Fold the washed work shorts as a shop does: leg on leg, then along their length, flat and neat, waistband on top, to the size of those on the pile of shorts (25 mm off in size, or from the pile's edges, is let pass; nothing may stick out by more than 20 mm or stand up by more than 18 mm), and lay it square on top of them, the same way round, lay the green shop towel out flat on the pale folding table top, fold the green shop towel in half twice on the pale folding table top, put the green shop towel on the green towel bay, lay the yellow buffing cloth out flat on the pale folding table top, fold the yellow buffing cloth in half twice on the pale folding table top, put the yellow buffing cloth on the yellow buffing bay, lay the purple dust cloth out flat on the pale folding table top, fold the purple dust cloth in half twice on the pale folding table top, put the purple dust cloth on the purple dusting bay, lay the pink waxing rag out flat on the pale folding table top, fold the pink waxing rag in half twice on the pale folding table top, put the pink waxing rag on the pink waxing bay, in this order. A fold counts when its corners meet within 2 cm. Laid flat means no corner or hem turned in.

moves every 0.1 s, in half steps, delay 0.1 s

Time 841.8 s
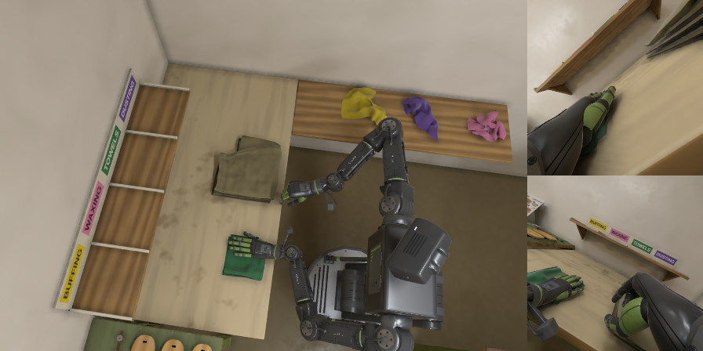C569 R534881362450584477413450505013t515527624i515566625m506544574r490540566l479540560e634834420 L494927326447584509583554483028t556396574i526359601m504347602r483355597l460377585e558886242

L496506498
L496506498
hold
Lt500499500i500501500
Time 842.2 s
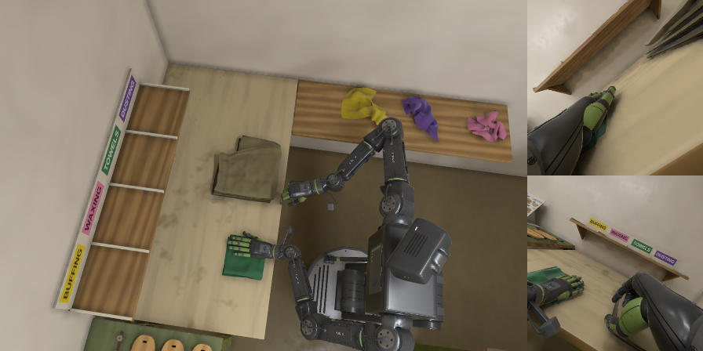C569 R534881362450584478414450505013t515527624i515566625m506544574r490540566l479540560e634834420 L493927326448585510583553483028t556396574i526359601m504347602r483355597l460377585e558886243

Li500497496
hold
hold
R500498498
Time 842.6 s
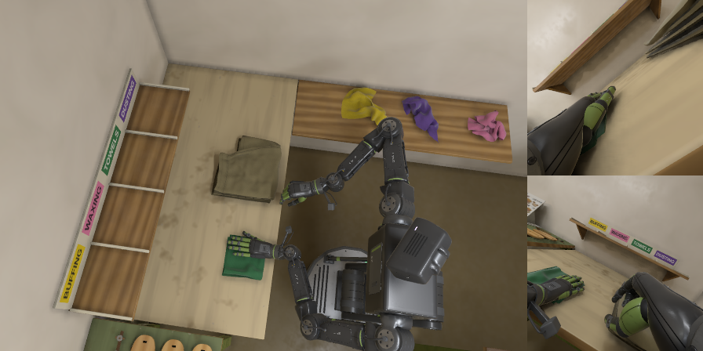C569 R534881362450584477414450505013t515527624i515566625m506544574r490540566l479540560e634834420 L493927326448585510583553483028t556396574i526359601m504347602r483355597l460377585e558886243

Li500501500
L498508496i501497496
hold
L500510496
hold
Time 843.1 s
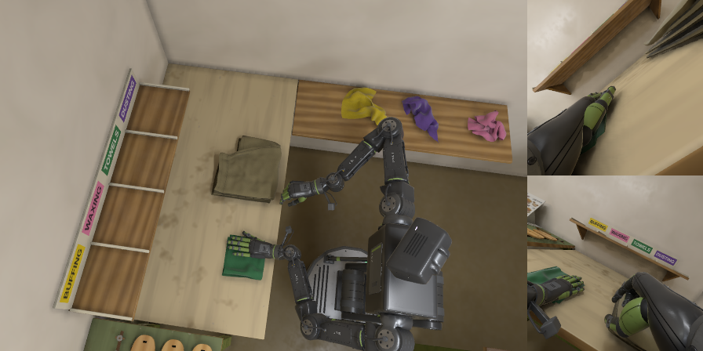C569 R534881362450584477414450505013t515527624i515566625m506544574r490540566l479540560e634834420 L493927326448585510583553483028t556396574i526360601m504347602r483355597l460377585e558886243

Lt499500501i500501500
L498510496i500497496
Lt500500501
L499512494t499500500
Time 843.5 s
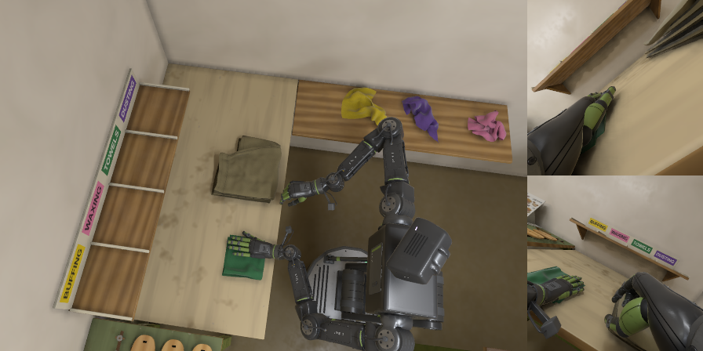C569 R534881362450584477414450505013t515527624i515566625m506544574r490540566l479540560e634834420 L493927326448585510583553483028t555396575i526360601m504347602r483355597l460377585e558886243

hold
L499510494t497499500
Lt500500499i500501500
L498512496t500500499i500498497
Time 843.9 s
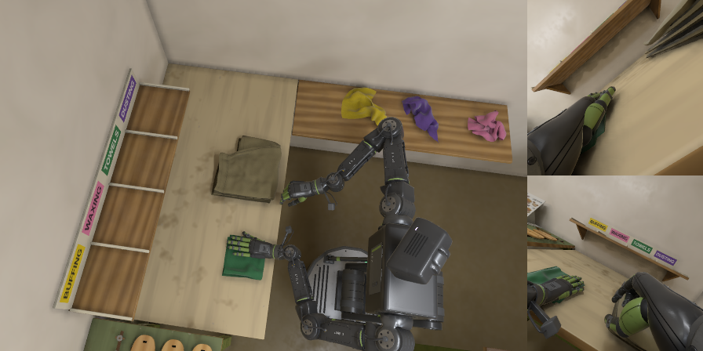C569 R534881362450584478414450505013t515527624i515566625m506544574r490540566l479540560e634834420 L493927326448585510583553483028t554396575i526359600m504347602r483355597l460377585e558886243

Lt502501500
hold
L500510496t502501500
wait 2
L500504496t501500500
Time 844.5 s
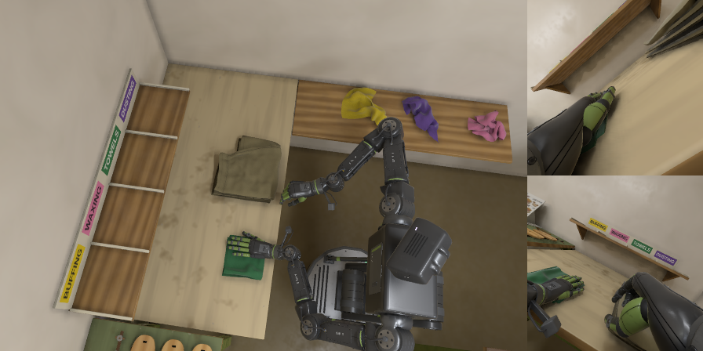C569 R534881362450584477414450505013t515527624i515566625m506544574r490540566l479540560e634834420 L493927326449585510583552483028t555396574i526360601m504347602r483355597l460377585e558886243

L502496496
L500488498
L500478498
L503468494
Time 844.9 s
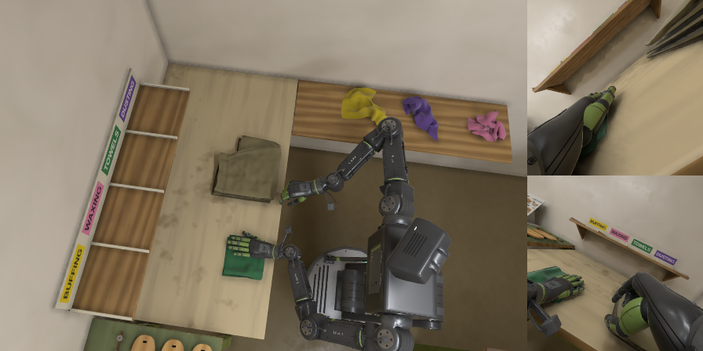C569 R533882362450584477413450505013t515527624i515566625m506544574r490540566l479540560e634834420 L493926326448585509583553483028t556396574i526360601m504347602r483355597l460377585e558886243

L508464485
L511460467t499500500
L517460453e491494449
L522462438502500500500
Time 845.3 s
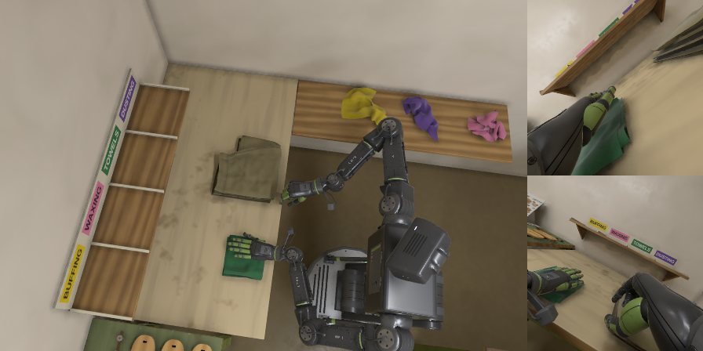C569 R534881362450584477414450505013t515527624i515566625m506544574r490540566l479540560e634834420 L495918322447584509583554483028t556396574i526360601m504347602r483355597l460377585e556886238

L528464426
L532466421
L536466421e506492422
L531472431
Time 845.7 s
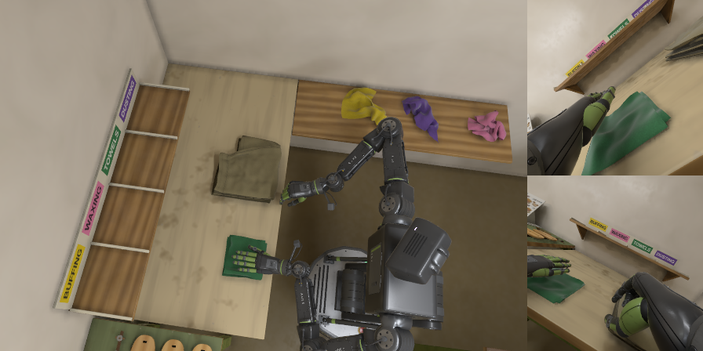C569 R534881362450584477413450505013t515527624i515566625m506544574r490540566l479540560e634834420 L501911306447584510583554483028t555396574i526360601m504347602r483355597l460377585e557885222

L522478444
L513488467
hold
hold
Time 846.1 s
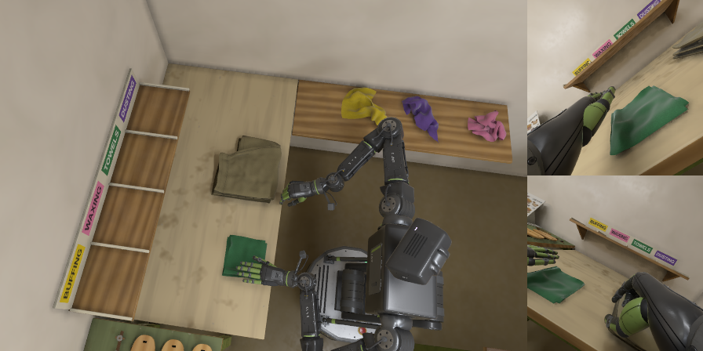C569 R534881362450584477414450505013t515527624i515566625m506544574r490540566l479540560e634834420 L505907297447584510583554483028t555396574i526360601m504347602r483355597l460377585e558883210

hold
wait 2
L500498498
L498498498
hold
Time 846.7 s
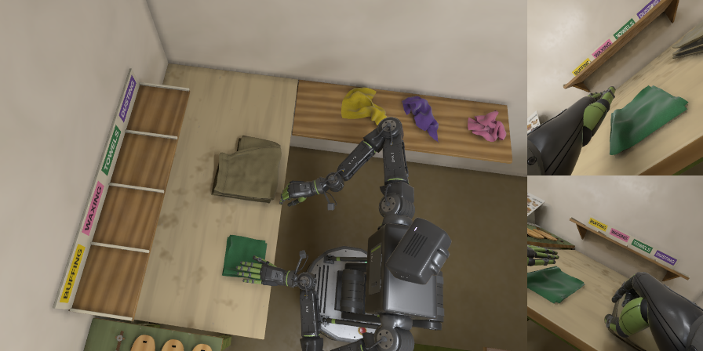C569 R534882362450584477413450505013t515527624i515566625m506544574r490540566l479540560e634834420 L505907297447584510583554483028t555396574i526360601m504347602r483355597l460377585e558883211

hold
hold
L495506510
L488514523
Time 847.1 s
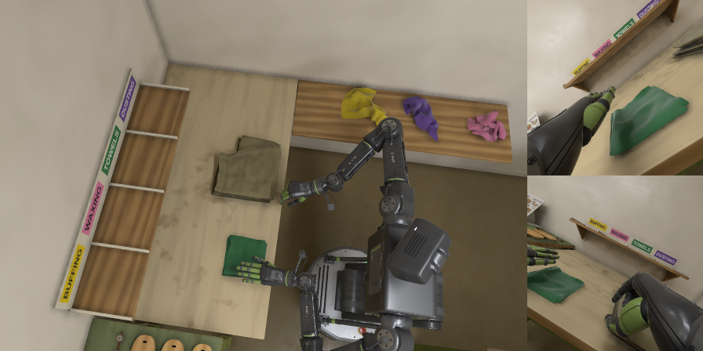C569 R534881362450584477413450505013t515527624i515566625m506544574r490540566l479540560e634834420 L504907297447584510583554483028t555396574i526360601m504347602r483355597l460377585e558883211

L482520534
L478524540e492502543
L476528542
L478528540
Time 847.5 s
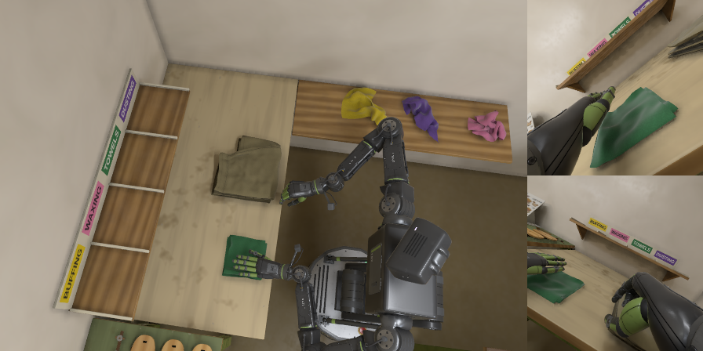C569 R534881362450584478414450505013t515527624i515566625m506544574r490540566l479540560e634834420 L500912305447584510583554483028t555396574i526359601m504347602r483355597l460377585e557885218

L485528533
L490528523
L493528511
L494526503
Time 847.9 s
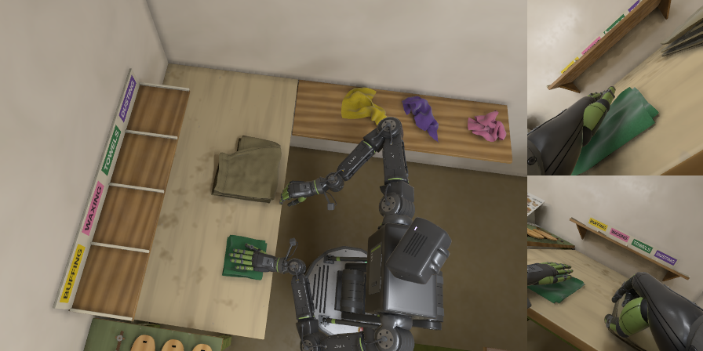C569 R534882362450584477413450505013t515527624i515566625m506544574r490540566l479540560e634833420 L496919312447584510583554483028t555396574i526359601m504347602r483355597l460377585e557886226

L496522500i500501500
L500520500i501497496
L502516500e500500504
L502510498
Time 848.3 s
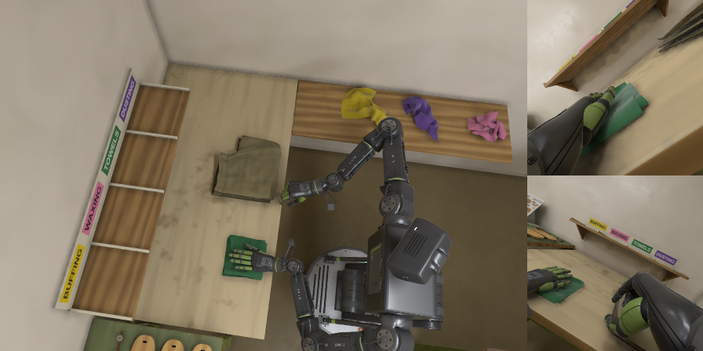C569 R534882362450584477413450505013t515527624i515566625m506544574r490540566l479540560e634833420 L496924312447584510583554483028t555396574i526361602m504347602r483355597l460377585e559887228

L500504498
Li500501500
Li500497496
hold
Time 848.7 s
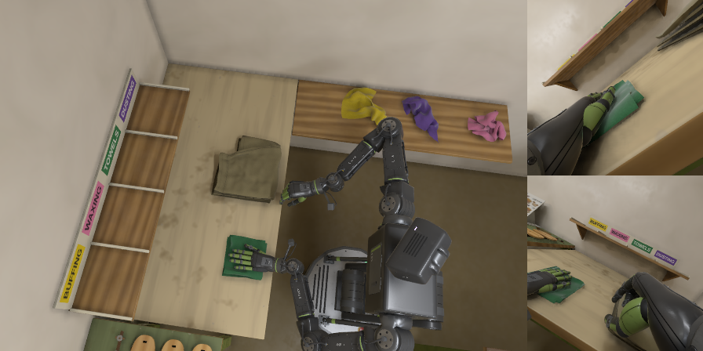C569 R534882362450584477413450505013t515527624i515566625m506544574r490540566l479540560e634834420 L495926312447584510583554483028t555396574i526361602m504347602r483355597l460377585e558887228

hold
L500498498
L500500498i500501500
L500502498i500497497
L502502498
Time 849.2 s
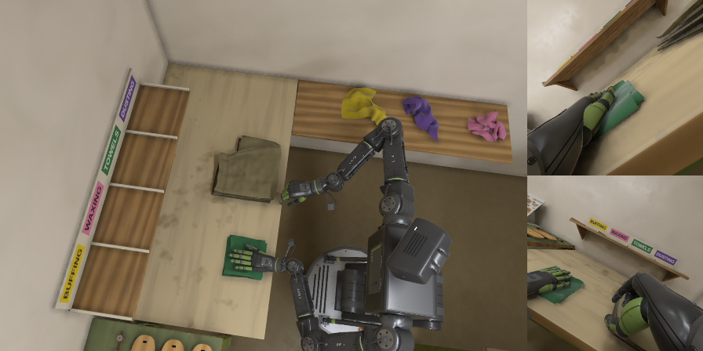C569 R534882362450584477413450505013t515527624i515566625m506544574r490540566l479540560e634834420 L495926312447584510583554483028t555396574i526361602m504347602r483355597l460377585e558887228

L502502498
Li500500499
L500502498i500500499
L502502498i500500499
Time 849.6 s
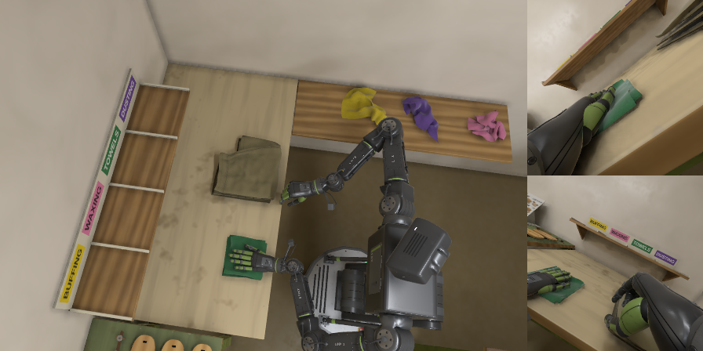C569 R534882362450584477413450505013t515527624i515566625m506544574r490540566l479540560e634833420 L495927312447584510583554483029t555396574i526358599m504347602r483355597l460377585e559888228

L515502495i501497496
L527502495
L533502493500500500500
L535502493i500497496
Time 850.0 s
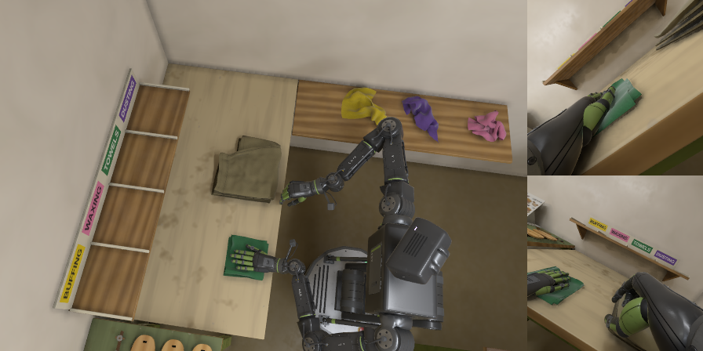C569 R534882362450584477413450505013t515527624i515566625m506544574r490540566l479540560e634834420 L499927312448585510583553484028t555396574i527360601m504347602r483355597l460377585e560889227

L535504491
L533504493
L533504493
L535504491
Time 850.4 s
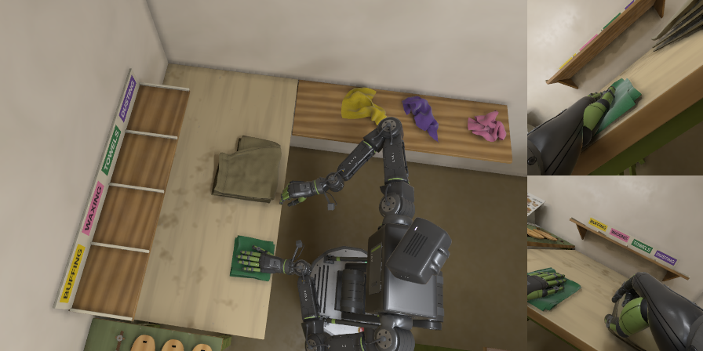C569 R534881362450584477413450505013t515527624i515566625m506544574r490540566l479540560e634834420 L505927311448585510583553484028t555396574i526360601m504347602r483355597l460377585e562891226

L535504491
L533504493t499500500
L521504496t498499500
L508504497t497499500
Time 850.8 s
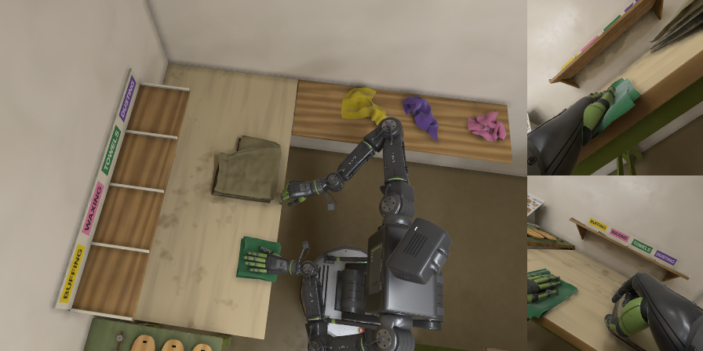C569 R534881362450584477413450505013t515527624i515566625m506544574r490540566l479540560e634834420 L512927310448585511583553484028t554396574i526360601m504347602r483355597l460377585e566893224

Lt496499500
Lt498500500
Lt498500500
Lt501500500
Rt500494500i500506500
Rt500488500i500513500 L502496496
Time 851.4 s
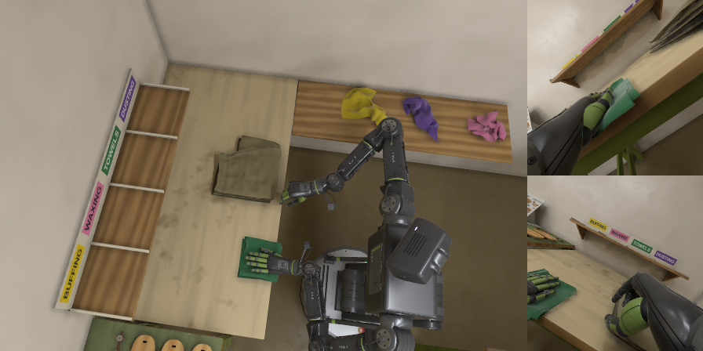C569 R534881362450584477413450505013t515527624i515566625m506544574r490540566l479540560e634834420 L512927310448585510583553484027t550395574i526360601m504347602r483355597l460377585e566893224

L502488496
L502478496t499500501
L502470496t502500501
R503500492502502502500 L501470490500504500500t503501500
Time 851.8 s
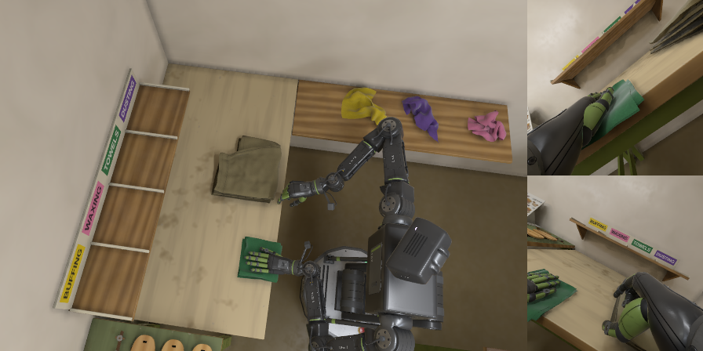C569 R534882362450584477413450505030t515516624i515579625m506544574r490540566l479540560e634834420 L513924310448585510583553484027t551395574i526360601m504347602r483355597l460377585e565892223

R503504486506504505500 L500472482500506500500t504501500
R505510472507504509500 L498474462500510500500e489482451
R508518459507506511500 L498476439500512500500
R512528441509508509500 L498478417500512500500e500464403
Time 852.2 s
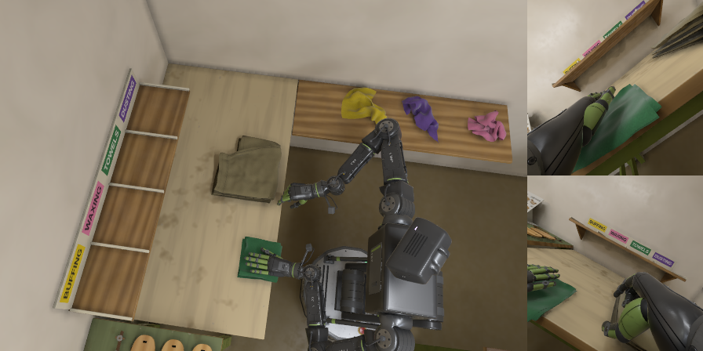C569 R534883360447583481415447505031t515515624i515579625m506544574r490540566l479540560e632837420 L513919306448585512582553480028t556396575i526359601m504347602r483355597l460377585e564890217

R516534425509508509500 L500478403500512500500
R514536419509508511500e443602468 L498480397500514500500
R510538419509506511500 L500484400500514500500
R504538424509506511500 L505490414500512500500
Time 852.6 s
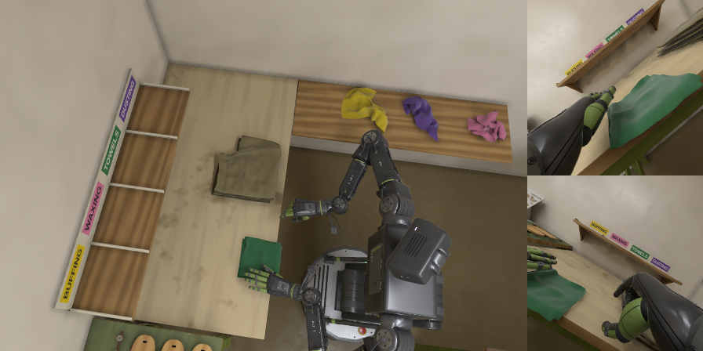C569 R536890345440579489420440507031t515515624i515579625m506544574r490540566l479540560e622855416 L512915286450585517580553471028t556396575i526359601m504347602r483355597l460377585e566881194

R503538428507508509500 L509498429500512500500
R501534434507508509500 L512500439500512500500e528454439
R497530435507508509500 L514498443500510500500
R494528437505508507500e467566432 L513496447502510500500
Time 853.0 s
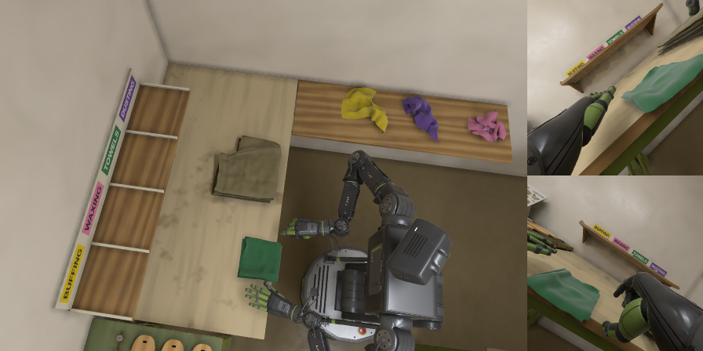C569 R536898330434575497425434507031t515515624i515579625m506544574r490540566l479540560e613877403 L514914270451585521577553464028t556396575i526359601m504347602r483355597l460377585e573870177

R494530439505508507500 L513498451500510498500
R494532439505506509500 L514500457500510500500
R496536439505506509500 L516500461500510500500
R496534445505506507500 L517498468500510500500
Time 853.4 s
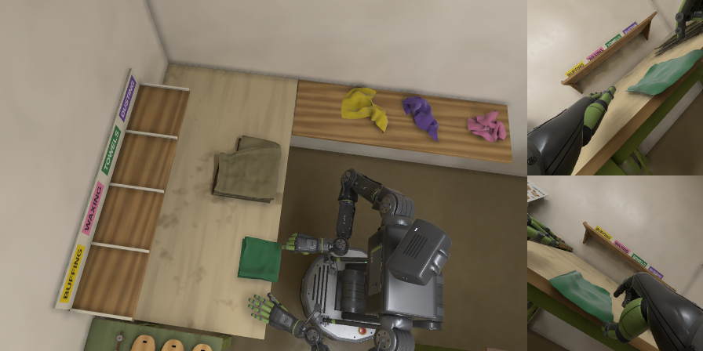C569 R535905317430571504429430509031t515515624i515579625m506544574r490540566l479540560e607890387 L516914259453585525574553459028t556396575i526359601m504347602r483355597l460377585e579862168

R493530453504506504500e484530440 L517496474500508500500
R494522463504506504500 L516498482500506500500
R495516473502504504500 L513498489500506500500
R499508488 L509498495
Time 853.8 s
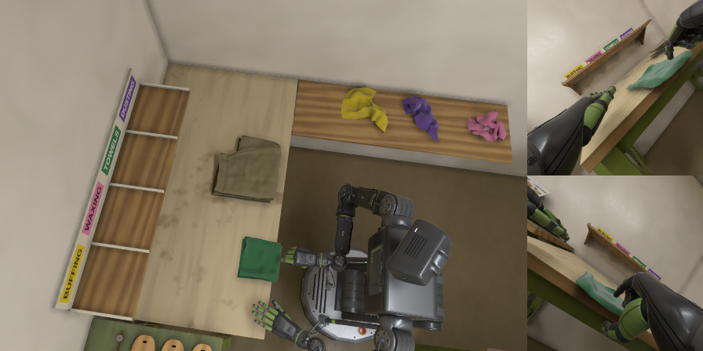C569 R533911306427568510433426509031t515515624i515579625m506544574r490540566l479540560e605898374 L520914253455585528571553454028t556396575i526359601m504347602r483355597l460377585e585856163

R500502498
hold
hold
hold
hold
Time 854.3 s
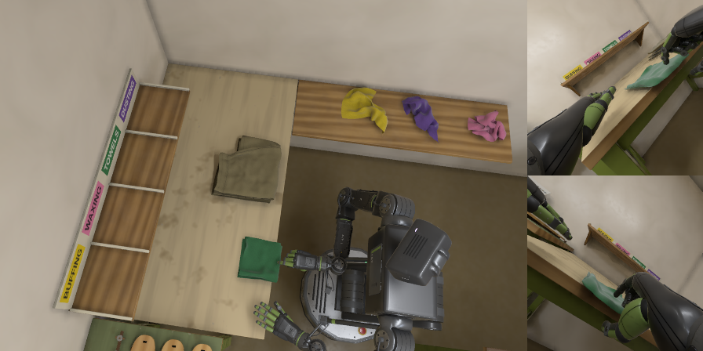C569 R533912305427567511434426510031t515515624i515579625m506544574r490540566l479540560e605899372 L521914253455585529570553453028t556396575i526359601m504347602r483355597l460377585e585855162

R502500502 L500498504
R502500504
L500498504
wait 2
R494498503t500501500
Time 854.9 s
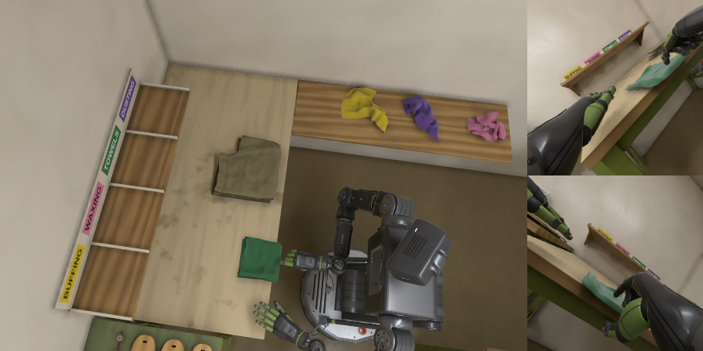C569 R533913305427567511434426510031t515515624i515579625m506544574r490540566l479540560e605898372 L521914253455585529570553453028t556396575i526359601m504347602r483355597l460377585e585855163

R485498505t500506500i500495500m500500499r500500499l500500499
R477498508t500502500i500497500m500499500r499500500l500499500
R473498507t500504500i500496500r500500499
R473500507502500502500t500499500i500501500m500500501r500500501
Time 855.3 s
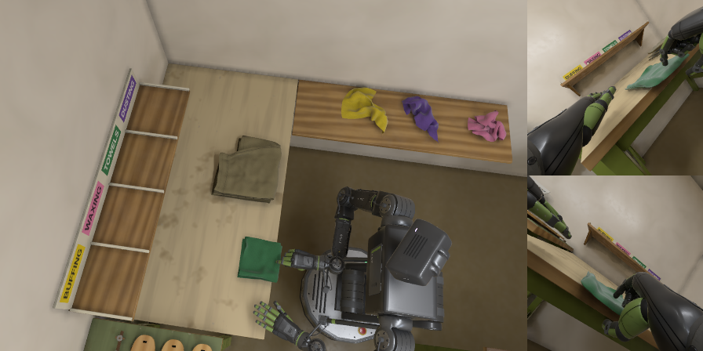C569 R530913305427567511434426510026t515519624i515576626m506544574r490540566l479539559e604898372 L521914253455585529570553453028t556396575i526359601m504347602r483355597l460377585e585855163

R475498506i500501500e482492500
R475496506500500500500t500498500
R476494504
R482496502
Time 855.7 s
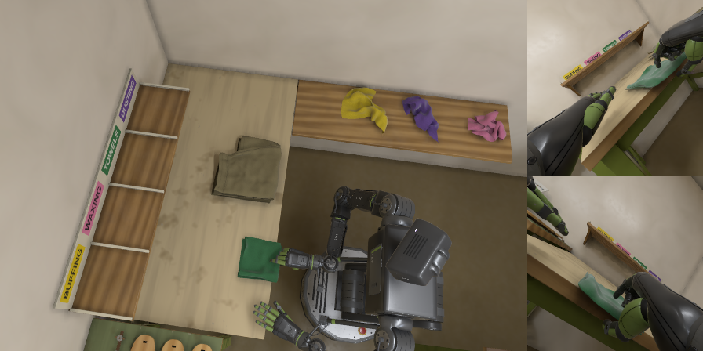C569 R524912307426567511434425509027t515518624i515576626m506544575r490540566l479539560e600896372 L521914253455585529570553453028t556396575i526359601m504347602r483355597l460377585e585855163

R490494503
R496490504
R500486504
R502482502
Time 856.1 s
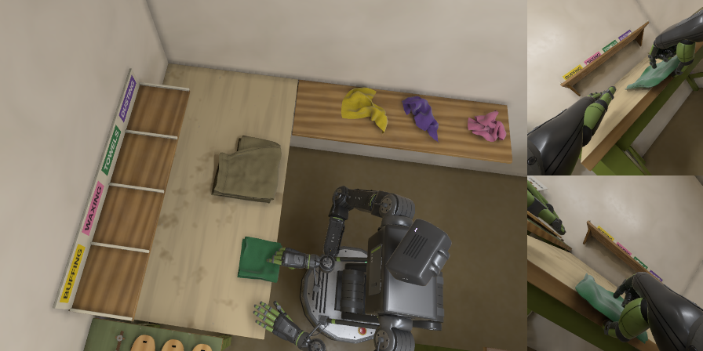C569 R521911307426567511434426509028t515517624i515577626m506544575r490540566l479539560e599896372 L521914253455585529570553453028t556396575i526359601m504347602r483355597l460377585e585855163

R502480502
R502482502
R502486502
hold
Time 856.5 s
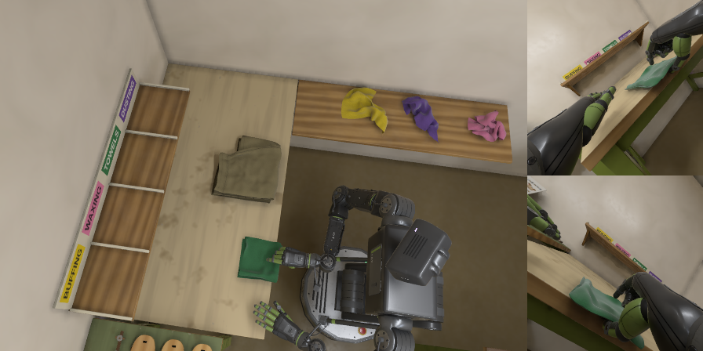C569 R521908307426567511434426509028t515517624i515577626m506544575r490540566l479539560e598896373 L521914253455585529570553453028t556396575i526359601m504347602r483355597l460377585e585855163

hold
hold
Rt500505500i500495500
hold
Rt500505500i500495500
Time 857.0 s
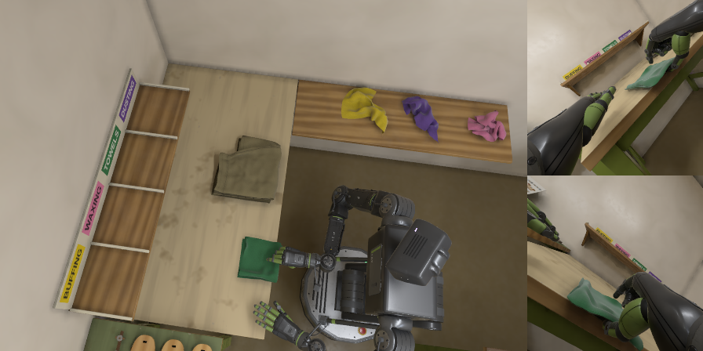C569 R521907307426567511434426509024t515519624i515574626m506544575r490540566l479539560e598896373 L521914253455585529570553453028t556396575i526359601m504347602r483355597l460377585e585855163

Rt500504500i500495500
R500500502t500504500i500495500
Rt500504500i500494500
Rt500504500i500494500
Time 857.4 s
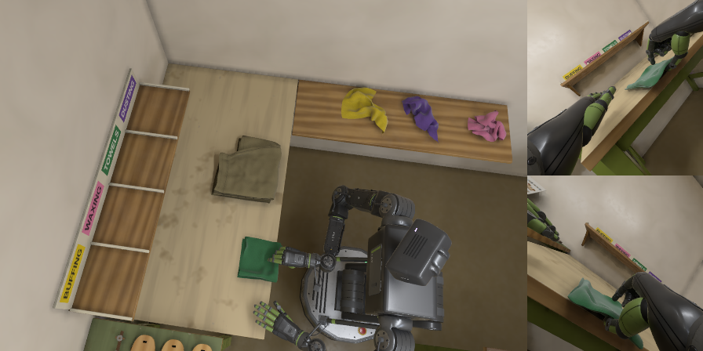C569 R521907307426567511434426509017t515524624i515569626m506544575r490540566l479539560e598896373 L521914253455585529570553453028t556396575i526359601m504347602r483355597l460377585e585855163

Rt500504500i500494500
Rt500505500i500494500
Rt500505500i500494500
Rt500505500i501494500
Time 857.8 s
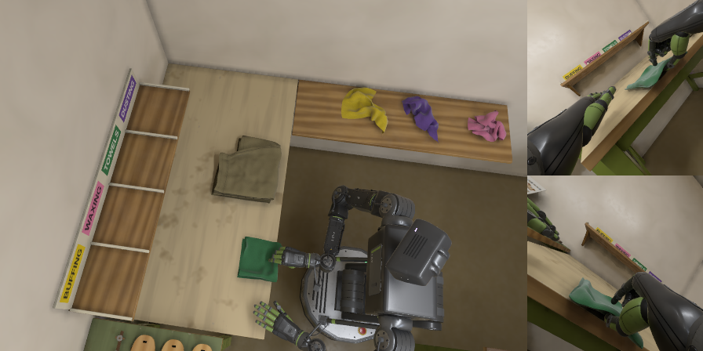C569 R521907307426567511434426509009t515529625i515562626m506544575r490540566l479539560e598896373 L521914253455585529570553453028t556396575i526359601m504347602r483355597l460377585e585855163

Rt500505500i501494500
Rt500505500i501494500
Rt500505500i501494499
Rt500505500i501493499
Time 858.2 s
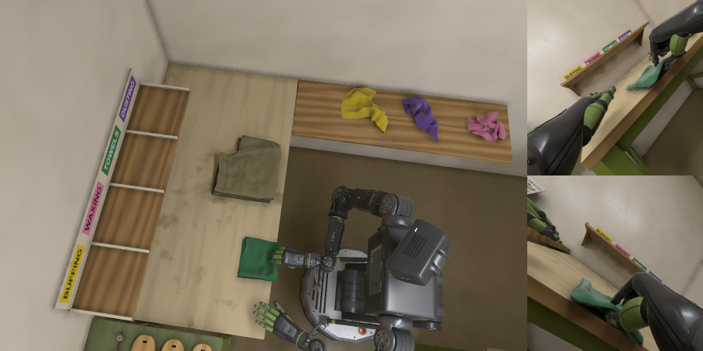C569 R521907307426567511434426509000t515535625i516555626m506544575r490540566l479539560e598896373 L521914253455585529570553453028t556396575i526359601m504347602r483355597l460377585e585855163

R502498502t500506499i501494498
Rt500507499
Rt500506498
R500500502t501514496i502489496m500500498r500500498l500501499
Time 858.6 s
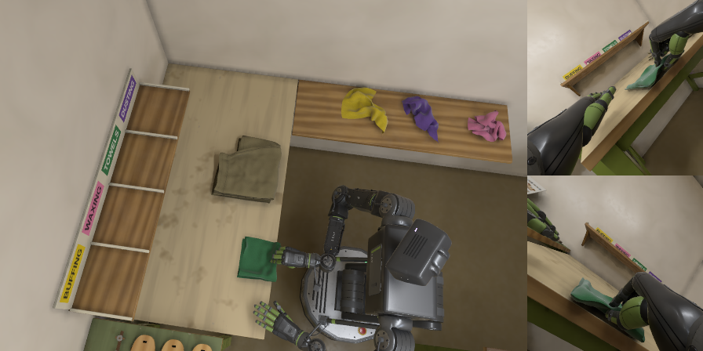C569 R521907307426567511434426509000t515535626i517551625m506544575r490540566l479539560e598896373 L521914253455585529570553453028t556396575i526359601m504347602r483355597l460377585e585855163

Rt501520494i502484494m500500497r500500497l501500497
R500498504t501521493i502483493m500500497r500500497l501501497
R500498504t501521493i500483493m500500497r500500497
Rm500500497r500500497l501500497
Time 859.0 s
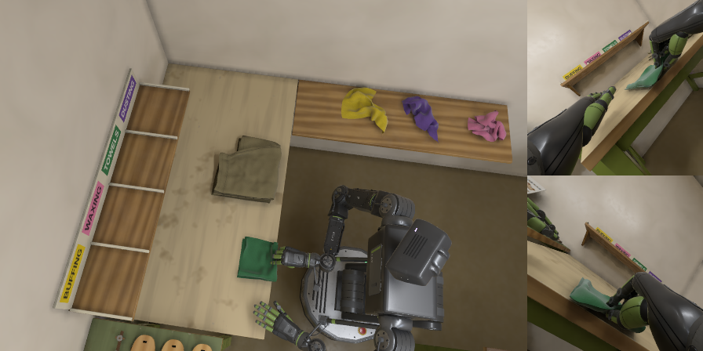C569 R520907307426567511434426509000t513536625i520550625m506544571r490540563l479540557e598895373 L521914253455585529570553453028t556396575i526359601m504347602r483355597l460377585e585855163

R500500502m500500497r500500497l500500498
Rm500500497r500500497l500500498
R502500500m500500497r500501497l500500498
Rm500500497l500501498
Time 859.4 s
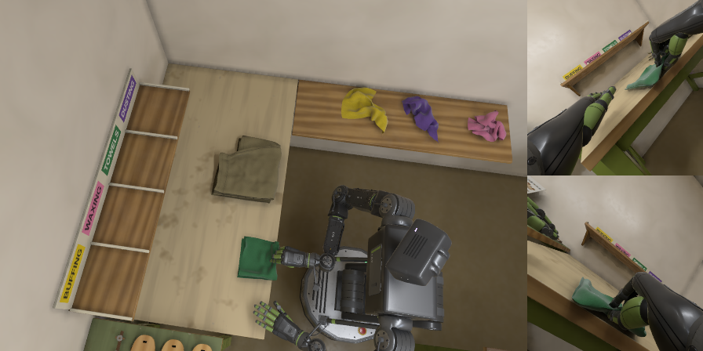C569 R520907307426567511434426509000t511536625i517550625m506544568r490540560l479540554e598895373 L521914253455585529570553453028t556396575i526359601m504347602r483355597l460377585e585855163

R500500500m500500497r500501498l500501498
Rm500500497r500501498
Rm500501498l500501499
R500498502r500501499l500501499
Rm500501499r499501499
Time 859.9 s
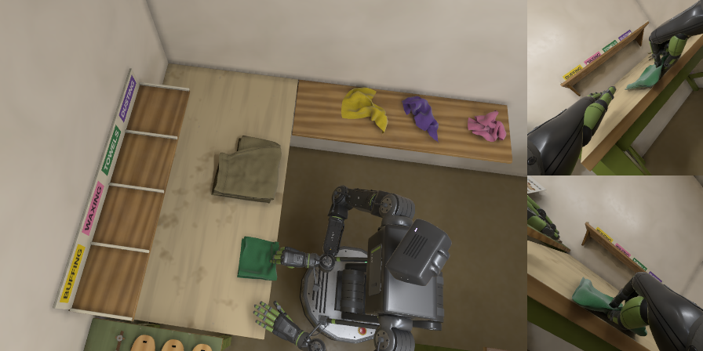C569 R520908307426567511434426509000t511536625i517550625m506545563r490542557l478541551e598896373 L521914253455585529570553453028t556396575i526359601m504347602r483355597l460377585e585855163

Rr499501499
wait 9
R500488502498500498500
R498476504499500494500e487492505
R496466504499500490500
